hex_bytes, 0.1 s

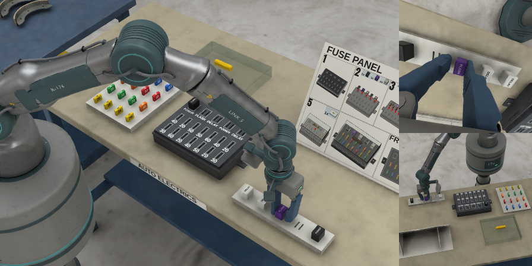R 105 1184 914, -1 100 0, -76 0 65, 30. Base. Camera 1221, -6 70 71, 100 8 0

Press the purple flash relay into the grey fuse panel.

7FE7FF7FC800800800FFF800800800
